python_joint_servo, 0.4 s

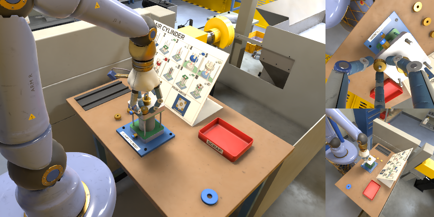R joints -6 1 -1 122 0 57 -4, 394 30 162, 0 0 -100, 99 16 0, 29, tips 0 -22 146, 19 11 147, -20 11 147. Torso joints 514. Base. Camera 1 -407 646, 57 52 -64, 69 -72 3
arm.servo_j([-0.106, 0.026, -0.017, 2.121, 0.002, 0.999, -0.074])
arm.gripper.move(0.029)
arm.move_thumb(0.000, -0.022, 0.146)
arm.move_index(0.019, 0.011, 0.147)
arm.move_middle(-0.020, 0.011, 0.147)
torso.move(0.514)
base.move(0.000, 0.000, 0.000)

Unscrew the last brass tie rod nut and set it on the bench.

arm.gripper.move(0.006)
arm.move_thumb(0.000, -0.004, 0.138)
arm.move_index(-0.004, -0.002, 0.134)
arm.move_middle(0.004, -0.002, 0.134)
